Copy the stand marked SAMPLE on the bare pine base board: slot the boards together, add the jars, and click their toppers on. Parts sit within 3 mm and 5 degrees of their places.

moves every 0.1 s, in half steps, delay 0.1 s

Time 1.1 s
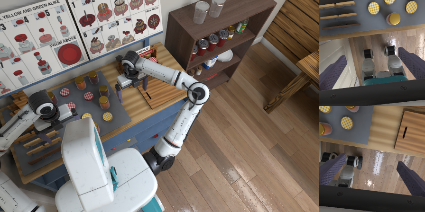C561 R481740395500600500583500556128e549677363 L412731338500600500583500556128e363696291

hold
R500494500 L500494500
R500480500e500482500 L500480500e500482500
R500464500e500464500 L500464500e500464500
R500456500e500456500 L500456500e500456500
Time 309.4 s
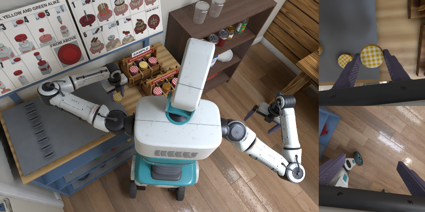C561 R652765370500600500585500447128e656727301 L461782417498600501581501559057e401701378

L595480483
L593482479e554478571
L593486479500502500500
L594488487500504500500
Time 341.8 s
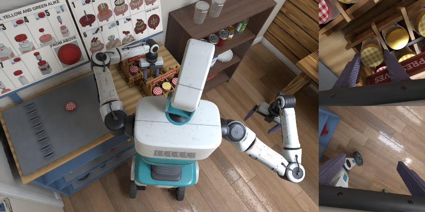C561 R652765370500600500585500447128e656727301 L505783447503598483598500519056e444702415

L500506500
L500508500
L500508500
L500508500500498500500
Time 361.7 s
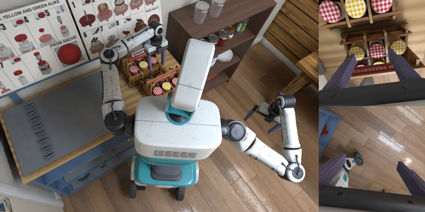C561 R652765370500600500585500447128e656727301 L512763462508599487584500554080e454698417

L498500500
hold
L500500500500500500503
L507494495502504502500e500486496
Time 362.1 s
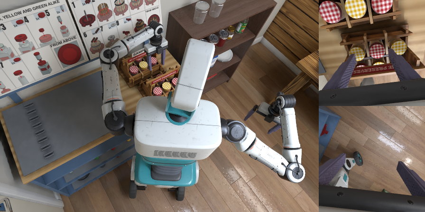C561 R652765370500600500585500447128e656727301 L512763462508599487584500554080e454698417

L514488488508508503494
L523482479513514506500
L530478471517520508488
L536484468519524510500
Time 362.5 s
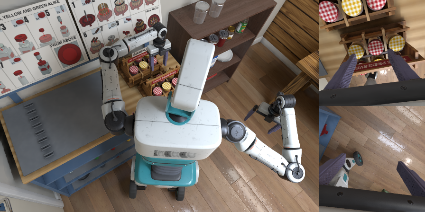C561 R652765370500600500585500447128e656727301 L517760458503600495589500545071e454693417

L538492466519524508500
L543498465519522508500
L547500465519522506497
L548502468520522504500
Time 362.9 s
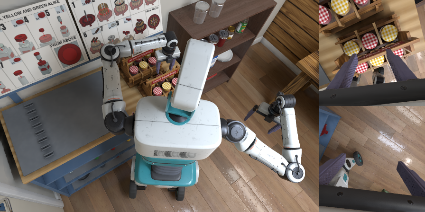C561 R652765370500600500585500447128e656727301 L526759451497599511596500528068e458690416

L546502469520522504500
L548508474520524504500
L551520478520524504496e536490502
L550536486520522502500
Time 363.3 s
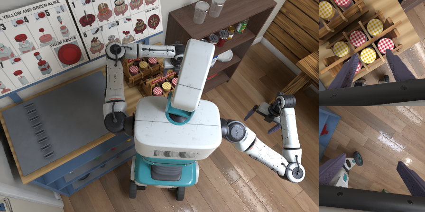C561 R652764370500600500585500447128e656727301 L537761445497596527599500511064e465687417

L545550493520522500500
L535560508514518500500
L525560523510514501500
L515548524
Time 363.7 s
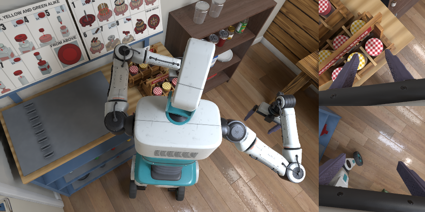C561 R652765370500600500585500447128e656727301 L545773446500593538600501497064e472693418

L506530519502504498500
L501518512
L501512508
L501506504
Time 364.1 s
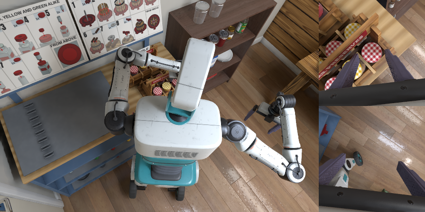C561 R652765370500600500585500447128e656727301 L546778449502592539600500495064e472696419

hold
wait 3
L500502502
L500504504500502500500
L497508506
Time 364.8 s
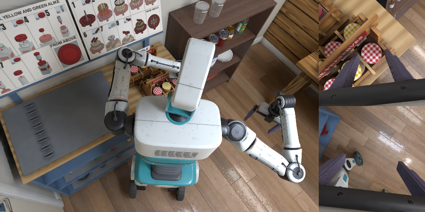C561 R652765370500600500585500447128e656727301 L546779450502592539600500495064e472696419

L497510506e502498498
L500510504
L501510504
L500510504
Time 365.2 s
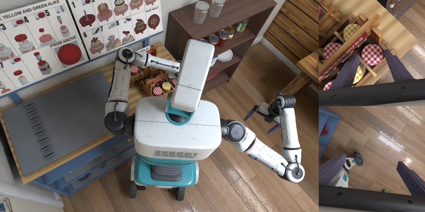C561 R652765370500600500585500447128e656728301 L545781451502592539600500495064e472697419

L500512504
L500510504
L500510502
L500510502
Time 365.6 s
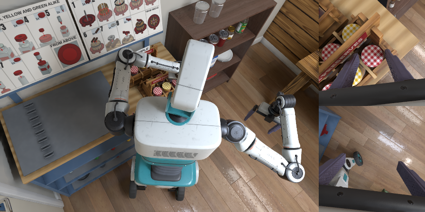C561 R652765370500600500585500447128e656728301 L545783452502592539600500494064e473698419

L501510504
L501508504
L500506502
hold
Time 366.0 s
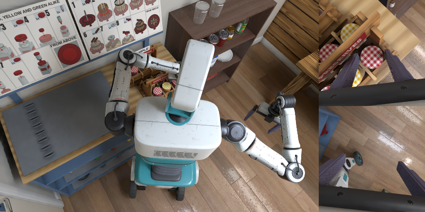C561 R652765370500600500585500447128e656728301 L546785452502592539600500494064e473700419

hold
L500498502500500500497
L500498500500500500496
L500500500500500500508
hold
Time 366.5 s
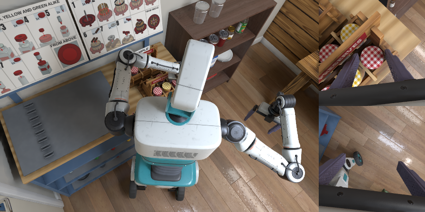C561 R652765370500600500585500447128e656728301 L545785452502592539600500494060e473700419

L500500500500500500497
hold
hold
hold
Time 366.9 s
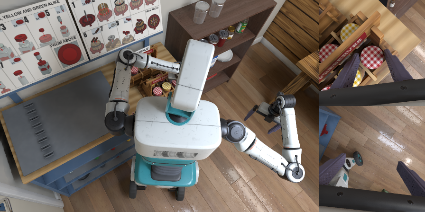C561 R652765370500600500585500447128e656728301 L545785452502592539600500494062e473700419

hold
L500500500500500500497
hold
hold
L500500500500500500496
L500500500500500500508
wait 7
L500496502500500500504
L500494502
L498492504
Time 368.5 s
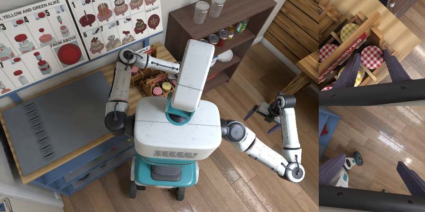C561 R652765370500600500585500447128e656728301 L545785453502592538600500494057e473699419

L498494504
hold
hold
hold
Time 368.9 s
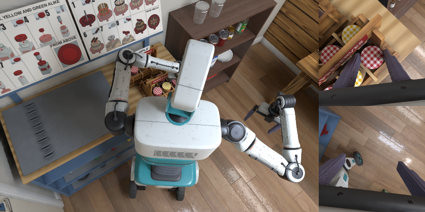C561 R652765370500600500585500447128e656728301 L545784453502592539600500494057e472699419

L502500500
L502502500
L500504500
L500504500
hold
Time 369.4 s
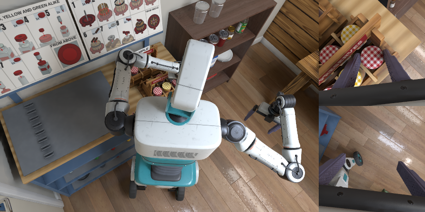C561 R652765370500600500585500447128e656728301 L545785453502592539600500494057e473700419

L500502500
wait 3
L500502500500500500514
L500502500500500500506
hold
hold
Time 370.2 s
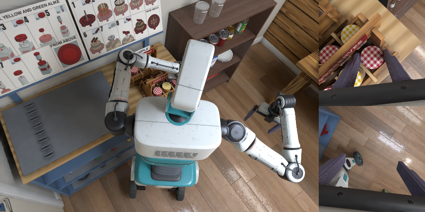C561 R652765370500600500585500447128e656728301 L545785453502592539600500494071e473700419

L502500500500500500494
hold
hold
hold
